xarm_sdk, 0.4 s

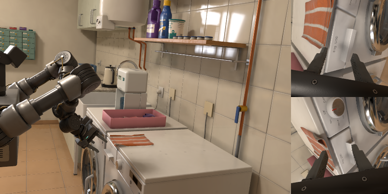R 514 -67 858, 77 18 -61, -62 2 -78, 53. L 520 57 859, 76 -20 -61, -62 3 -78, 53. Base. Camera 168 -1402 1375, 38 91 -18, 92 -38 8
right.set_servo_cartesian([513.6, -67.2, 858.0, -127.8, 7.5, -82.7])
right.set_gripper_position(412)
left.set_servo_cartesian([519.5, 57.1, 858.5, -128.1, -6.1, -100.3])
left.set_gripper_position(409)
base.move(0.0, 0.0, 0.0)

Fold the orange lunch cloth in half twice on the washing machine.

right.set_servo_cartesian([540.3, -68.6, 864.0, -120.3, 6.3, -81.8])
left.set_servo_cartesian([545.6, 55.5, 864.0, -120.1, -5.2, -101.1])
left.set_gripper_position(433)
base.move(-0.2, 0.0, 0.0)
